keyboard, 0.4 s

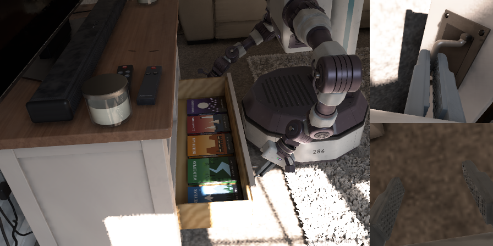R 1 1043 1751, -57 82 1, 1 0 100, 75. L 185 907 939, -59 81 0, -81 -59 0, 6. Camera 1092, -5 57 82, 100 8 0

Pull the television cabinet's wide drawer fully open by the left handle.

L> d4 x6
